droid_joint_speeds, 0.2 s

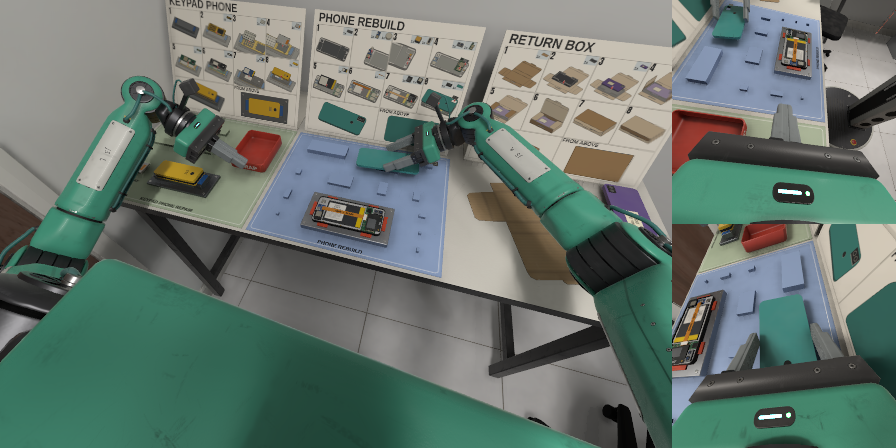R joints 67 9 -69 52 -64 68 -69, 708 90 34, -18 81 -55, 98 15 -10, 76. L joints 12 53 7 100 -71 97 -66, 502 394 98, 6 -82 -57, -100 -8 0, 0. Torso joints 555. Base. Camera 124 27 534, 54 20 -82, 34 -94 0

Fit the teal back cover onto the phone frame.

[0.01, 0.32, -0.05, 0.85, -0.11, -0.27, 0.55, 0.33, 0.00, 0.00, 0.00, 0.00, 0.00, 0.00, 0.00, 1.00, 0.000, 0.000, 0.000, 0.00]
